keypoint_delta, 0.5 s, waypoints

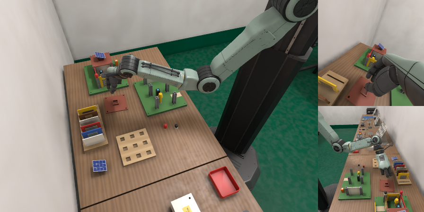R -234 746 770, -26 96 -9, -35 -1 94, 12, tips 19 41 148, 31 71 150, 8 71 150, -14 48 80. Base. Camera 1675, 1 75 66, 100 -1 0

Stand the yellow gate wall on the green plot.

R396513417513502497509503505t500500500i500500500m500500500r500500500 B500500500
